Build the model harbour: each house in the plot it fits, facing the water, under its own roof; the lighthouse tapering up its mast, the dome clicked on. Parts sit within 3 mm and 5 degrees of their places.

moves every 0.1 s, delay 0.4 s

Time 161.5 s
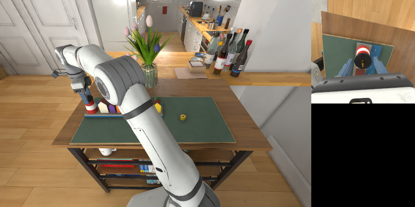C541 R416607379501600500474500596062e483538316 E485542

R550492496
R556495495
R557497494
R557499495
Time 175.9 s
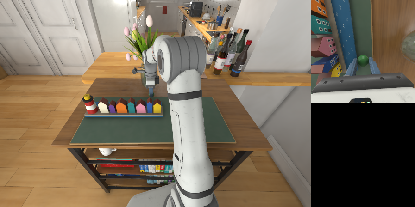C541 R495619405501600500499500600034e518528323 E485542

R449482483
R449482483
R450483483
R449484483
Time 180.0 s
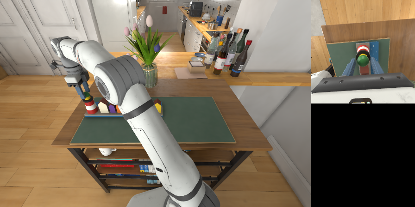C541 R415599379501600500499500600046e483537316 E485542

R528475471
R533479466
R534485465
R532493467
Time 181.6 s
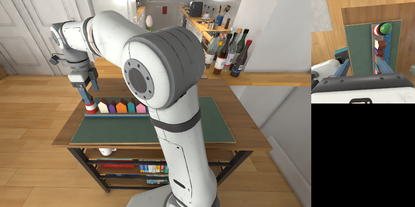C541 R438583356501600501499499600080e507518293 E485542

hold
hold
hold
hold
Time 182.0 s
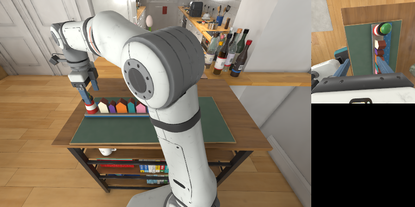C541 R438583356501600500499500600080e507518293 E485542

done
